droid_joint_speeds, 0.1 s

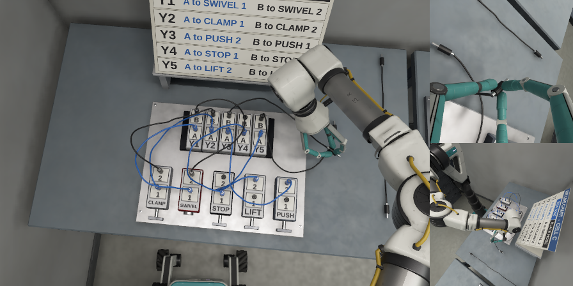R joints 88 34 -111 64 -101 102 30, 542 -369 110, -31 -53 -79, -95 9 31, 9, tips 0 -14 199, 7 3 198, -9 6 198. Torso joints 444. Base. Camera 310 -67 1083, 24 1 -97, 2 -100 -1

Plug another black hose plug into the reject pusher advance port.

[-0.08, 0.04, 0.12, -0.18, 0.24, 0.14, 0.38, 1.00, 0.000, 0.000, 0.000, 0.000, 0.000, 0.000, 0.000, 0.000, 0.000, 0.000, 0.000, 0.000, 0.00]
